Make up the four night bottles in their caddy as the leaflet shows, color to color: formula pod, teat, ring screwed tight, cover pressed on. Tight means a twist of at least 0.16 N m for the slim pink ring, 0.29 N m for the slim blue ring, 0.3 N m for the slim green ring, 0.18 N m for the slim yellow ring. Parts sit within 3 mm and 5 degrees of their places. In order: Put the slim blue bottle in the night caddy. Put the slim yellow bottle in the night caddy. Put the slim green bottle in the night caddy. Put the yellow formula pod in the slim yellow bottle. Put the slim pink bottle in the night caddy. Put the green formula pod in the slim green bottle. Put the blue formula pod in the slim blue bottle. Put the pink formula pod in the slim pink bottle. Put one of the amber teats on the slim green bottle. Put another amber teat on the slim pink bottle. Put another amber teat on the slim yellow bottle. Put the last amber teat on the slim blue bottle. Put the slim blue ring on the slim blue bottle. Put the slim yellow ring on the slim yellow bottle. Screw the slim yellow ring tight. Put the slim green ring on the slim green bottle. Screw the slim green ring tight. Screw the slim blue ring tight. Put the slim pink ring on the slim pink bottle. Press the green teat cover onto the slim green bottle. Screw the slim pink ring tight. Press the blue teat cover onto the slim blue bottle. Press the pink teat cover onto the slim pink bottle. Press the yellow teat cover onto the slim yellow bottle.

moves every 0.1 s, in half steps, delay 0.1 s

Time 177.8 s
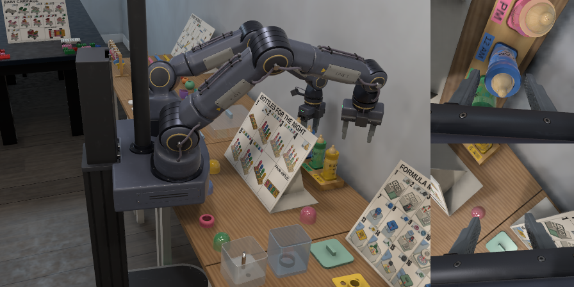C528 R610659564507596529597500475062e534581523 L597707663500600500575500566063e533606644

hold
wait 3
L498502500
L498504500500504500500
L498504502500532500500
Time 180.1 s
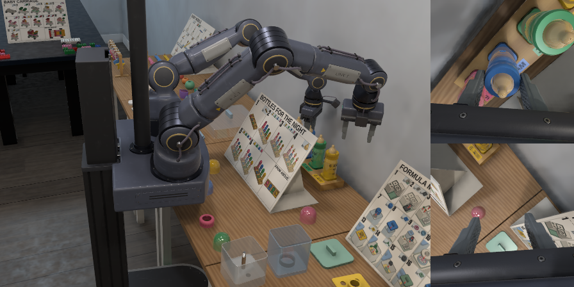C528 R610659564507596529597500475062e534581523 L597707664500600501440501420048e530608664

L498506498498614500500
L498506498500616500500
L498506498500614500500
L496506498500602500500
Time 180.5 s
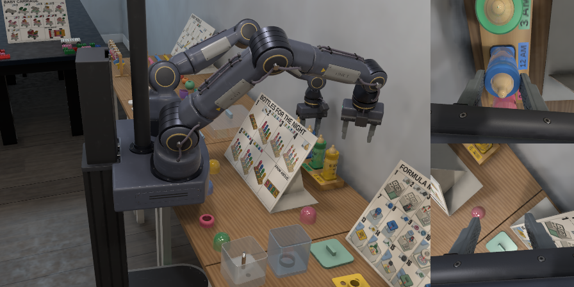C528 R610659564507596529597500475062e534581523 L597708664500600500401500490048e529610669

L496506498500580500514
L496504498500550500512
hold
hold
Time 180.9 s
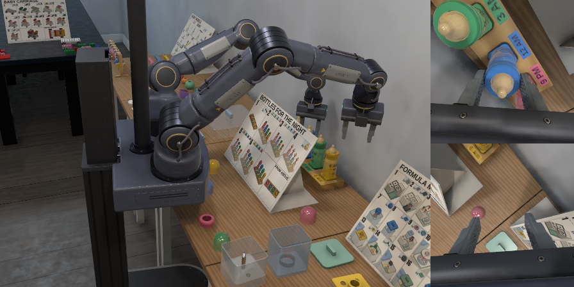C528 R610659564507596529597500475062e534581523 L597708664501600500407500537052e528611673

hold
hold
L498498500500496500500
L498498500500468500500
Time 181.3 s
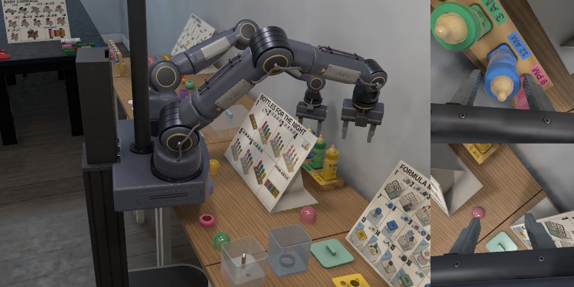C528 R610659564507596529597500475062e534581523 L597708664500600500407500537060e528611673

L498498500500436500500
L498498498500410500500
L498498498500396500500
L498496500500392500500
